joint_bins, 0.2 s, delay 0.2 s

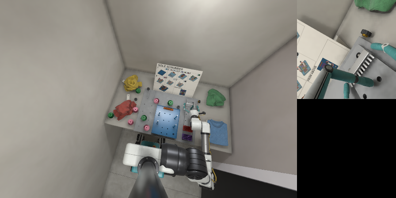R joints -21 29 11 116 -160 35 12, 541 -346 844, 88 -5 -47, -47 3 -88, 118, tips 0 53 154, 62 36 200, -62 36 199. Torso joints 417. Base. Camera 40 1 1919, 40 7 -91, 16 -99 0

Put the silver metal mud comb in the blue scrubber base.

128 125 128 126 129 126 124 173 128 128 128 128 128 128 128 128 128 128 128 128 128
